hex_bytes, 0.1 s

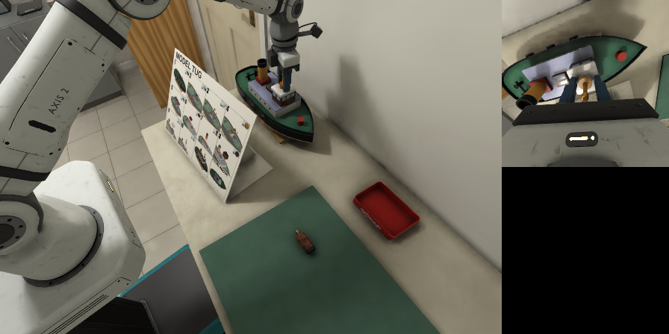R 53 497 650, 0 100 0, 29 0 -96, 33. Base. Camera 675, -8 82 57, 99 10 0

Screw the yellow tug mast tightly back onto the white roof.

800800800800800800D2B800800800
